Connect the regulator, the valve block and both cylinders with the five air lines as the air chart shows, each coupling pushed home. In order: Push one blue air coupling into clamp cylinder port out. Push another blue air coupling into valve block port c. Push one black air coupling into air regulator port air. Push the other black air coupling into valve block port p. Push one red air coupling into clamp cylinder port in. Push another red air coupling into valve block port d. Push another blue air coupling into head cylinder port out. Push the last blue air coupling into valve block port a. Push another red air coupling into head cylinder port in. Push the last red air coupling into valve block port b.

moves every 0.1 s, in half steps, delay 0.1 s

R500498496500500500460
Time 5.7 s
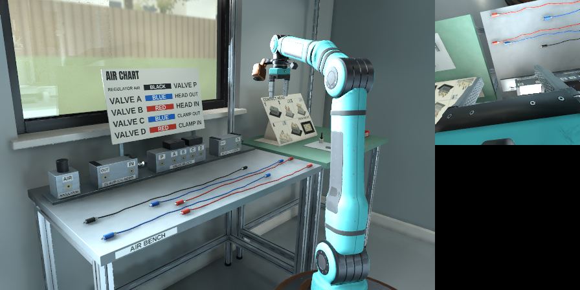C514 R571541645500600500434500425110

R495500491500498500460
R486502483502496501460
R473508468503490503460
R459514450503486503500
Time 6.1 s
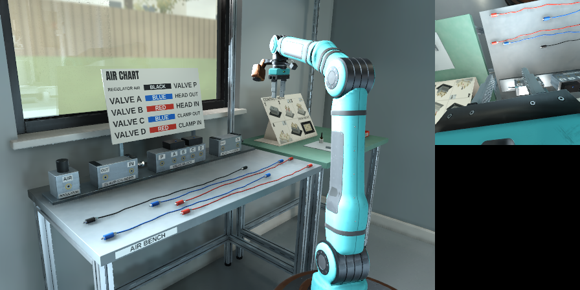C514 R569542643499600500437500422036

R441522431505480504500
R425528415504474506500
R415534402506470507500
R410536395505466509500
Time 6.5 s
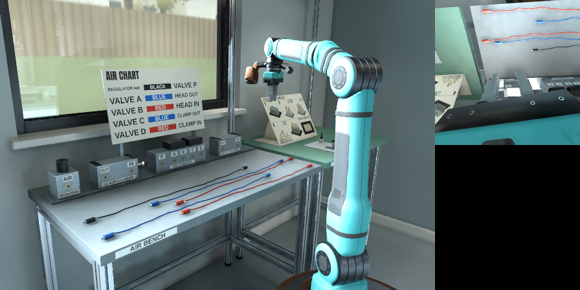C514 R559547632497600502447500415036

R407538391505466509500
R405538390504466511500
R404538392502466510500
R405538390502466510500
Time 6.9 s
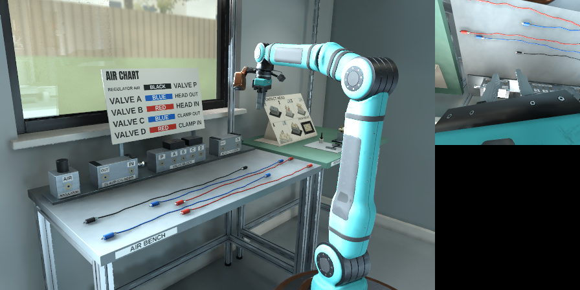C514 R543553615492600504464501407036

R405538390502466510500
R405538390501466512500
R405538390501466512500
R404540392499466511500
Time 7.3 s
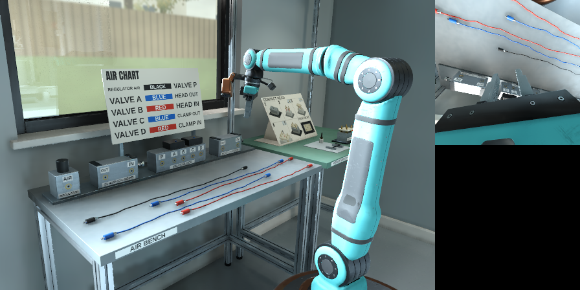C514 R528560597487599503482501402036

R404540392499466511500
R404540392499466511500
R404540392499466513500
R405542390499466513500
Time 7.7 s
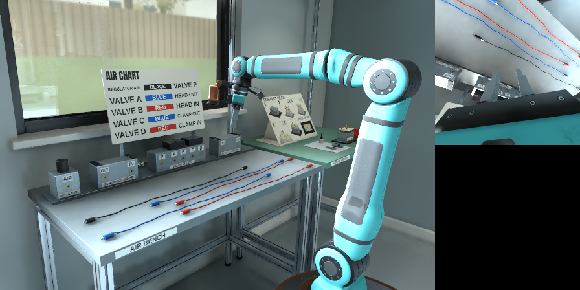C514 R510567578480598500503500400036

R405542390497466512500
R405542390497466512500
R402542391497466512500
R405542390497464512500
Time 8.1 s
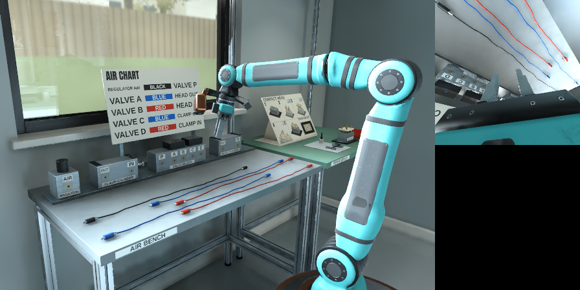C514 R497574563476597496520500402036

R405544390495464511500
R406546393495466511500
R406550393496466509500
R406550393495466511500
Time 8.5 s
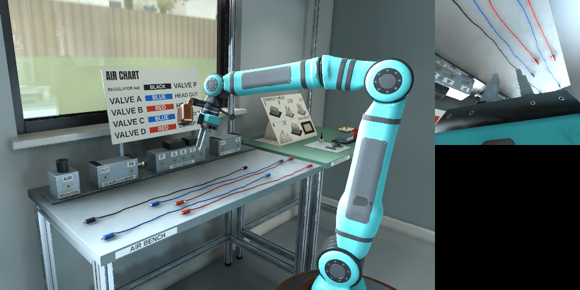C514 R482582546473596489538500408036

R407552396493466510500
R409556397493466510500
R412562400494466508500
R416568404494466508500
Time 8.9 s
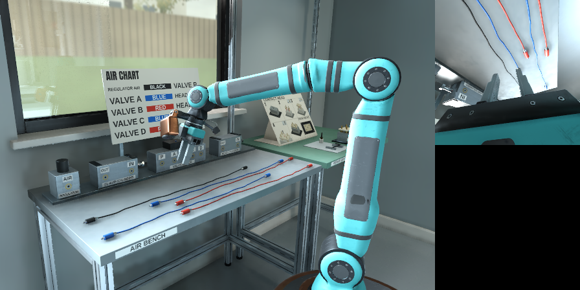C514 R465592528471594480557500418036

R424568412494468508500
R432564423492472507500
R443554437493478506500
R454544451496484505500
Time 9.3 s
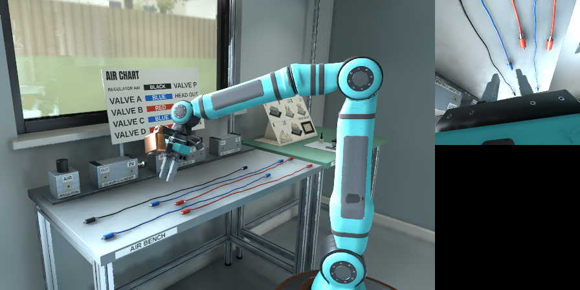C514 R454602516472592473569500427036

R468534463497488503500
R479524475
R489514486
R494508493
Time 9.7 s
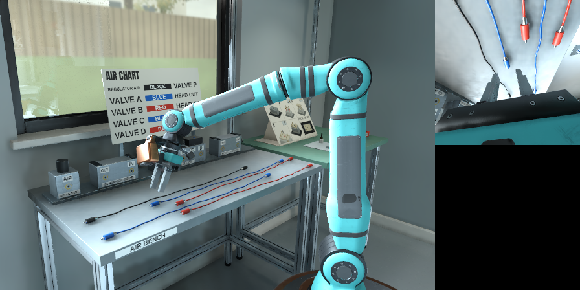C514 R450607512472592471571500430036

hold
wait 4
R503496499
R504494500
hold
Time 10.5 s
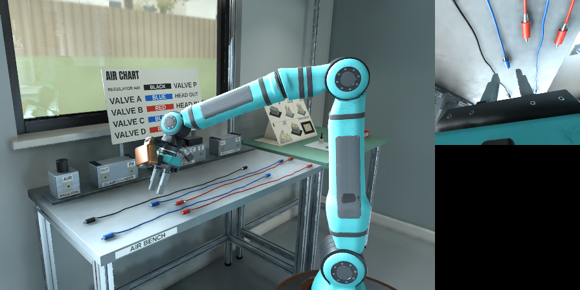C514 R450607511472592471572500430036

hold
hold
R503500499499500502492
R501514498499502502500
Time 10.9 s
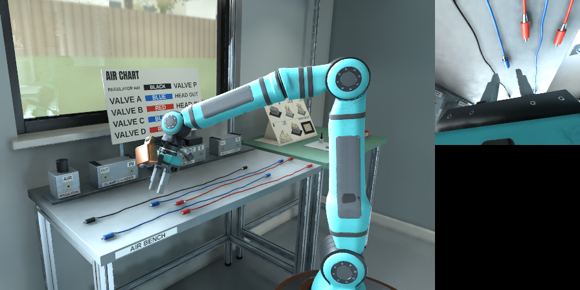C514 R450607511472591471572500430032

R499530497500506500500
R499542497
R501546498500504500500
R503540499
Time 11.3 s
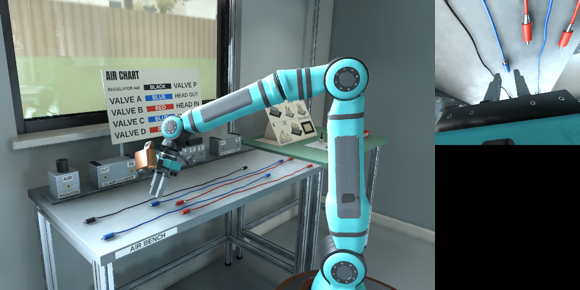C514 R450613511471591472570500428028

R503532499
R502520501
R502512501
hold
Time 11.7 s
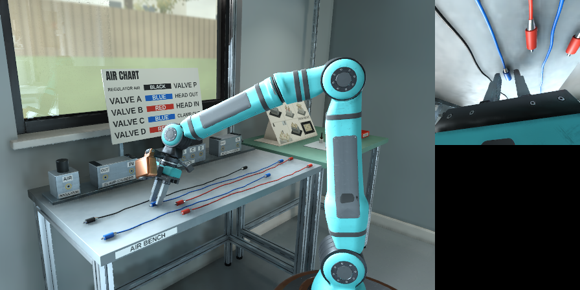C514 R450618511471591472569500428028

hold
hold
R503496499500502500472
hold
hold
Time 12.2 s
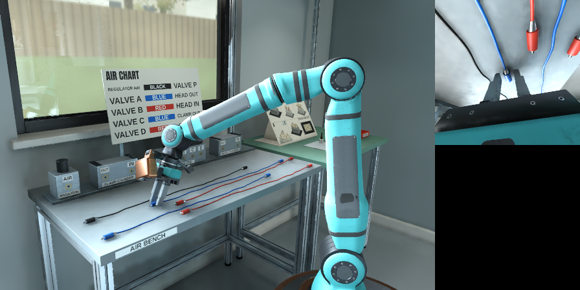C514 R450618511471591472569500428013

hold
hold
hold
R502486501
R502470501
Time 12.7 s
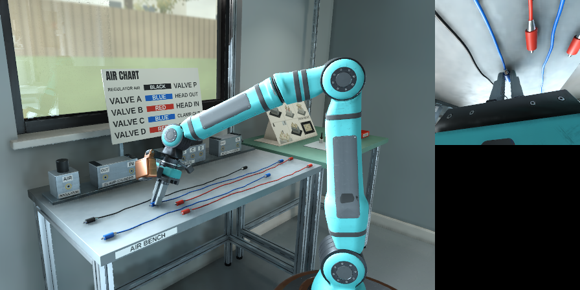C514 R450617511471591472569500428012

R497450503500506500500
R490438507500514500500
R480432511500526500500
R471434515502536501500
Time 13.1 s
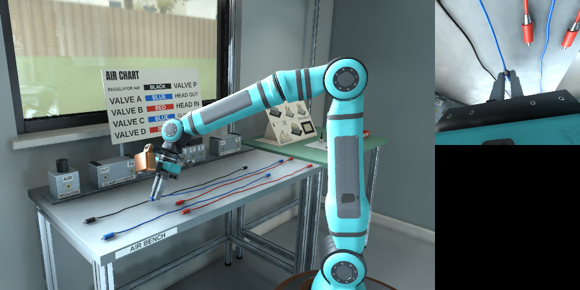C514 R448609512469591474564499423012

R466440517501544503500
R462446520501546503500
R461454522499548502500
R459460523500548500500
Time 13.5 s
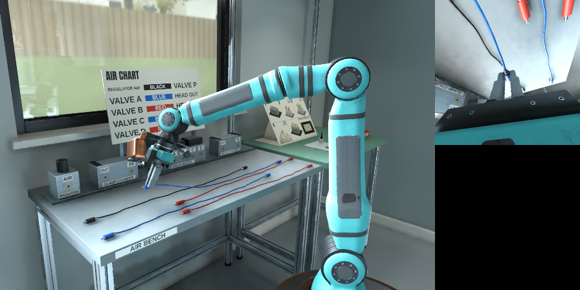C514 R442600515463591482543500410012

R456468524500548500500
R453474525502548501500
R451480526501548503500
R450484528501548503500
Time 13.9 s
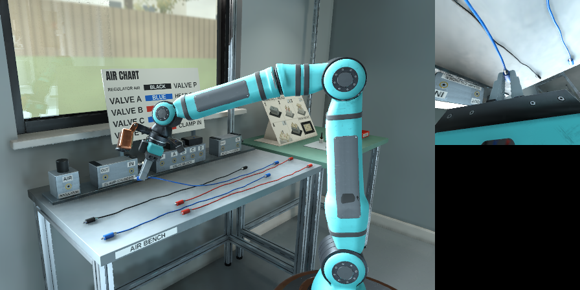C514 R434596519460592493517500402012

R449488529501548503500
R447492529502548501500
R445496528500548500500
R445498528500548500500
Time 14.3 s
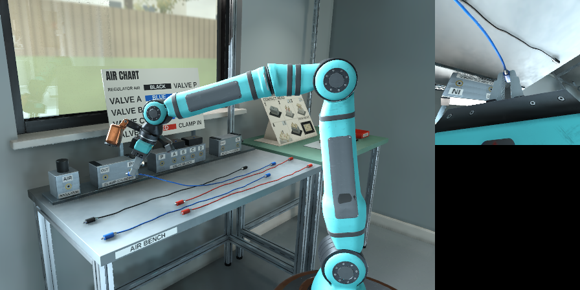C514 R427595523460591503494500400012

R447502529500548500500
R451504530502548501500
R452510529502548501500
R454514528502548501500
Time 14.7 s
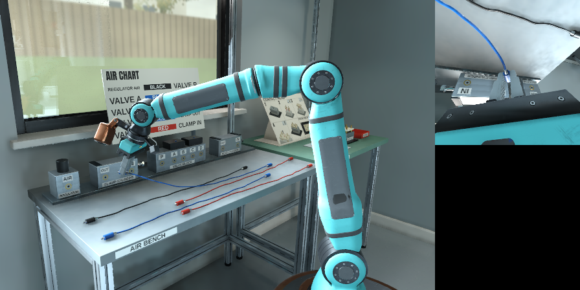C514 R418596527462592513467500406012

R457522527502548501500
R462528525502546501500
R469532523502542501500
R473532521500536500500
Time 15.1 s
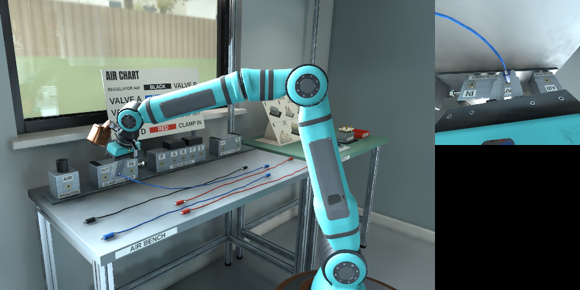C514 R410601532468592524441500419012

R475528521499530502500
R477524522499522502500
R480520519502514501500
R486512516502508501500
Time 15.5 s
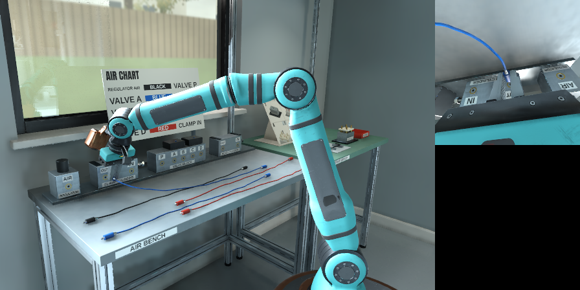C514 R406605535471591528431500428012

R491506509
R497502507
hold
hold
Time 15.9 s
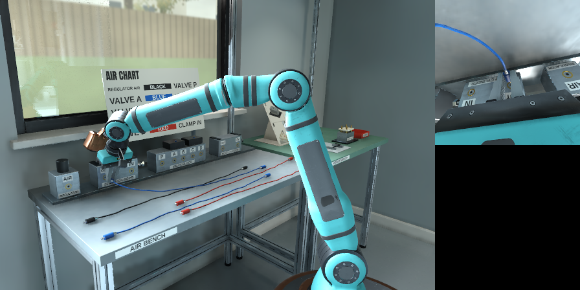C514 R405607537471591529429500430012

hold
R496498505
R489498510
R487498514
R487498514
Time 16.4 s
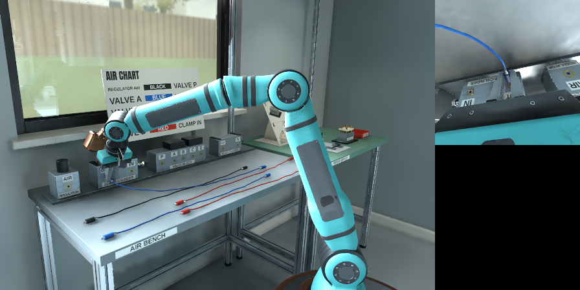C514 R403607538471591529429500429012

R490496513
R491496511
R490496513
R490496513
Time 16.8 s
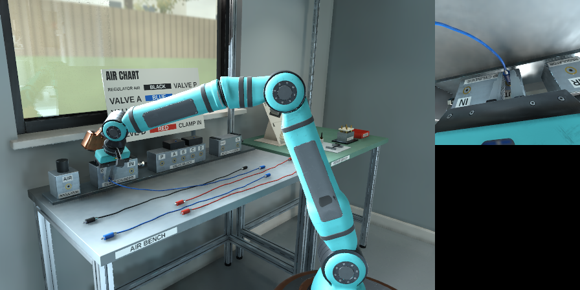C514 R401607540472591529429500429012

R489496515
R486496516
R486496516
R486498516
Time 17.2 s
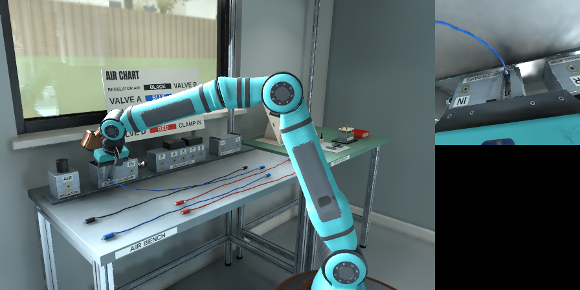C514 R400607541472592529429501430012

hold
hold
R498496504
R503496497
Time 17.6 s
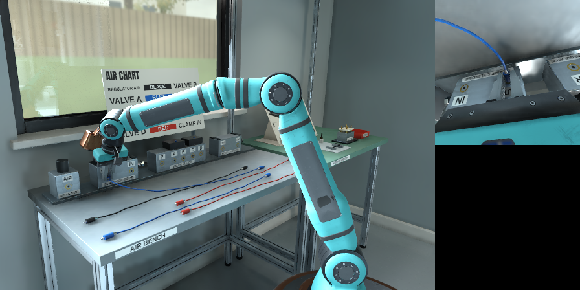C514 R400607541473592528429501430012

R504496495
hold
hold
R505496498
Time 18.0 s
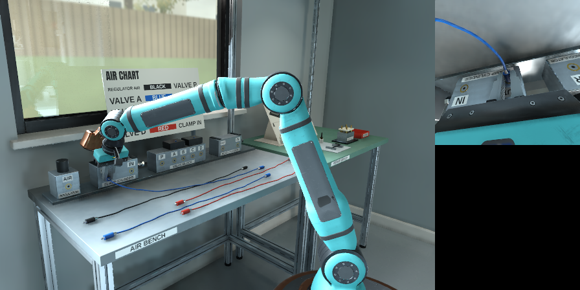C514 R400607541471591529429500430012

hold
hold
R505496498498500499513
hold
hold
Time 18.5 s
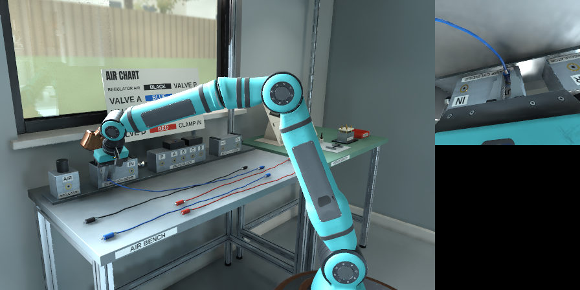C514 R400607541471591529429500429025

hold
hold
hold
hold
R503484499
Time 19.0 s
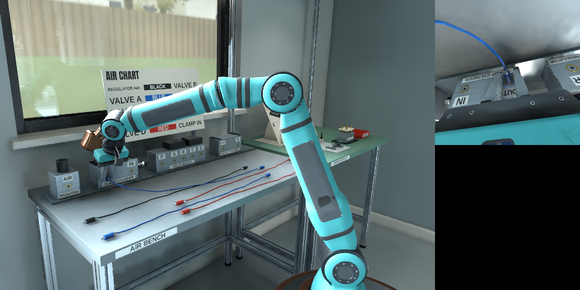C514 R400607541471591529429500429025

R508470497
R520450494500504500500
R541438492500510500500
R570436497500522500500
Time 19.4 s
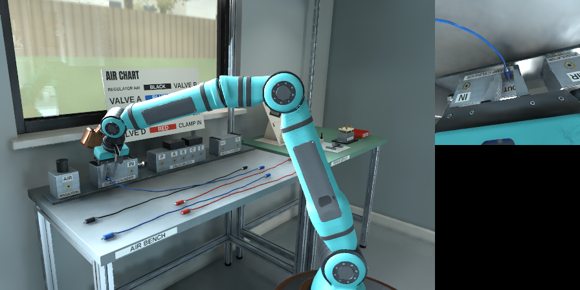C514 R402603540472591529428500430025

R599442504500532500500
R622456521500538500500
R633470537502542501510
R637482552500542500500
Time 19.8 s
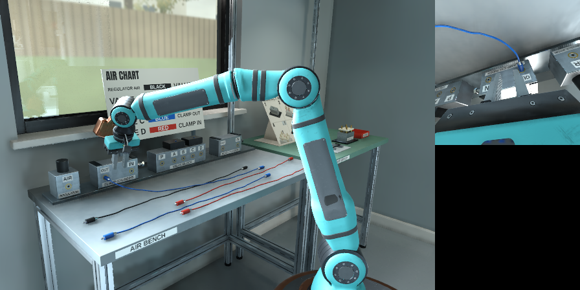C514 R417594541477591533418500443025

R635488560500544500500
R636492564501544498500
R635494566501544498500
R635496566501542498500
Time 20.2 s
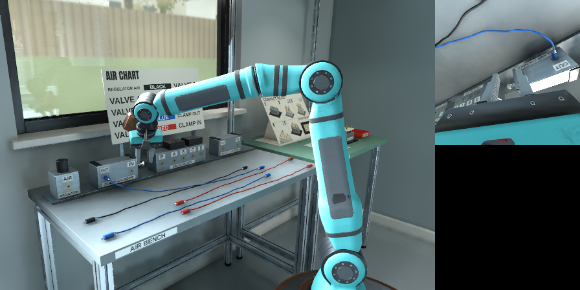C514 R438592551485591538406499465035

R636498569501542498500
R634500568501542498500
R635500571501542498500
R632498572501542498500
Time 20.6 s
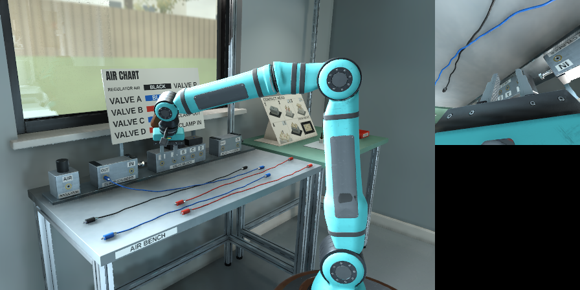C514 R462593563496591540400500490035

R632500572501542498500
R632500572501542498500
R632502572500542500500
R630502571500542500500
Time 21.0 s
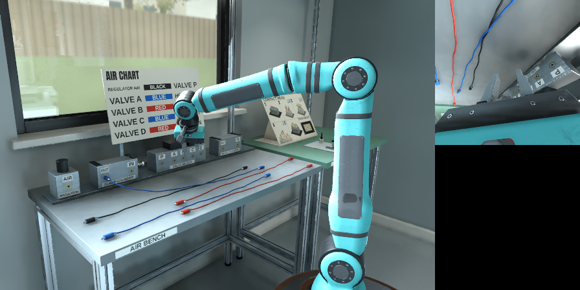C514 R480593573504591540401500510035

R630502571501544498500
R630502571501544498500
R630504571501542498500
R631504569501542498500
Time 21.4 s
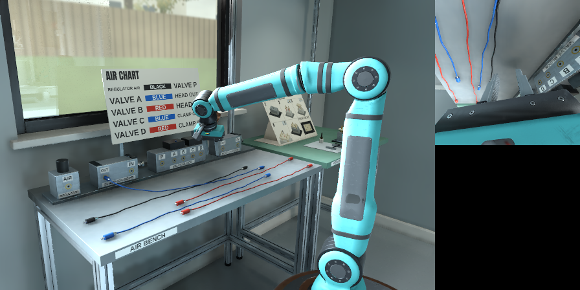C514 R504593586514592537407499537035

R631506569501542498500
R630508571501542498500
R629510570501542498500
R625516568501542498500
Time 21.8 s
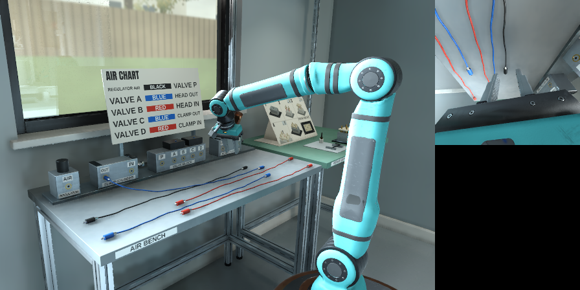C514 R522595596521592534416500555035

R620522564501540498500
R607530555501536498500
R591538546501532498500
R569542536501526498500
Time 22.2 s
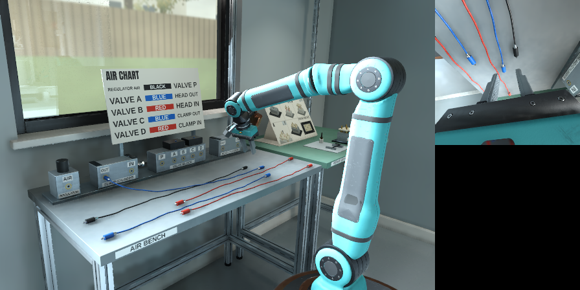C514 R540599606528592528430500571035

R553542529501518498500
R535532520
R523522513
R513512506
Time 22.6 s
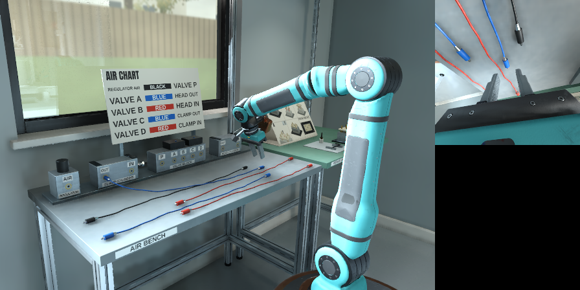C514 R548605611531592525437500578035

hold
R504502500
R503500499
R503500499500502500500
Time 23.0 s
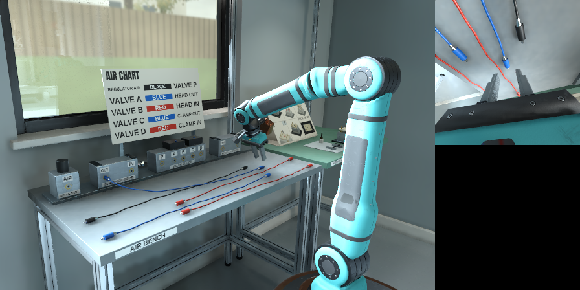C514 R550607611532591525438500578035

R500498500
hold
hold
hold
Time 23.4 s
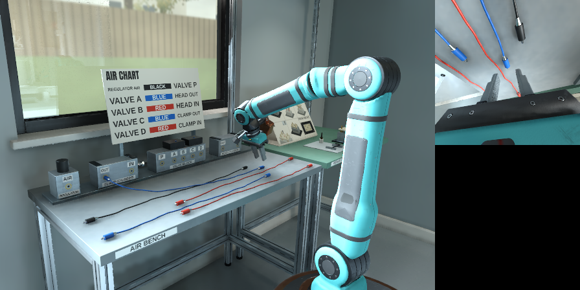C514 R549607611532591525438500579035

hold
R500498496
hold
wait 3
R503516499500496500493
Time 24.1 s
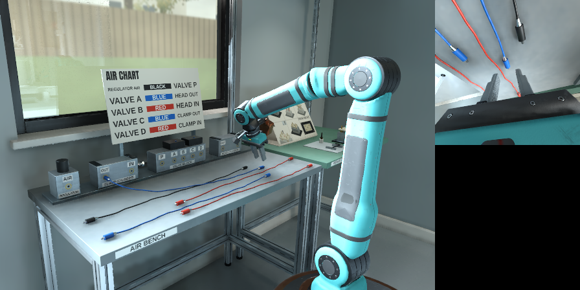C514 R549607611532591525438500579035

R506534501500494500500
R506546501502492501500
R506548501
R504542500
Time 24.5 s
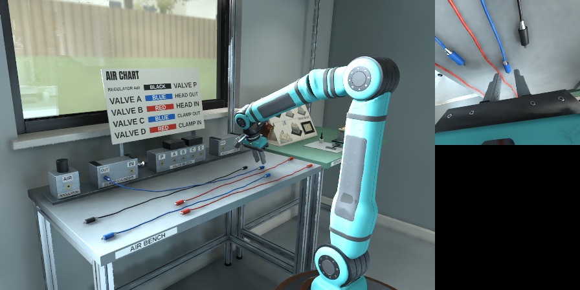C514 R550613611531591526436500576028

R503534499500498500500
R501522498
R501512498
hold
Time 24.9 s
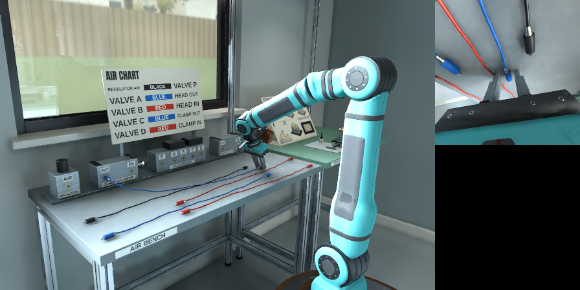C514 R550618611531591526435500576028

hold
hold
R501498498500500500471
hold
hold
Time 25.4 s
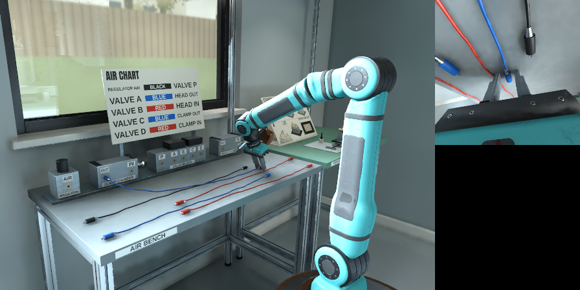C514 R550618611531591526435500576016

hold
hold
hold
R500484500
R498468499
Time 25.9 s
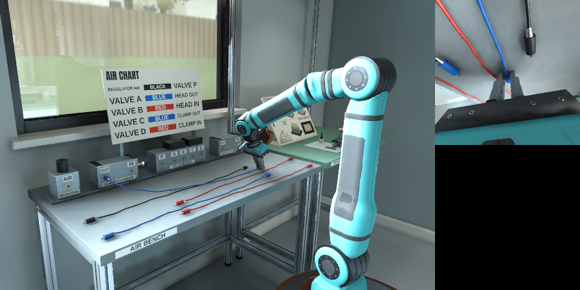C514 R550617611531591526435500576012

R492448498500494500500
R482434496500484500500
R467428496500472500500
R453428496502462501500
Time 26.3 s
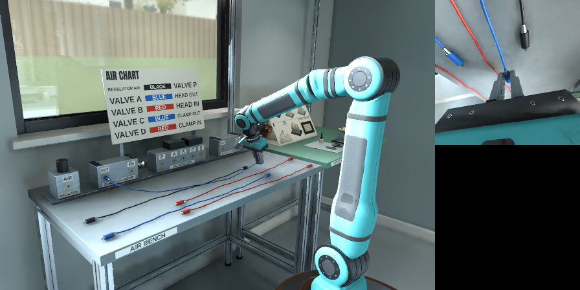C514 R547607611528591529428500569012

R443436494500454500500
R437446493500450500500
R433458493500448500500
R428466494501448503500
